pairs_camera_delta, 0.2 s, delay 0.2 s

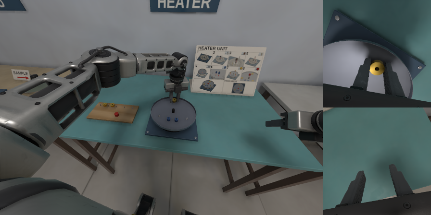R 405 62 372, 13 20 97, 97 16 -16, 45. L 69 -41 592, -1 72 69, 98 -12 13, 25. Base. Head 17 44. Camera 1259, 0 -72 -70

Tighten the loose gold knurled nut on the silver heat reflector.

R: position x=+0 y=+0 z=+0 grip=+1 | L: position x=-1 y=-1 z=-1 rotation rx=+0.0 ry=+35.1 rz=+33.8 grip=-11 | base forward=+0 left=+0 turn_left=+0.0
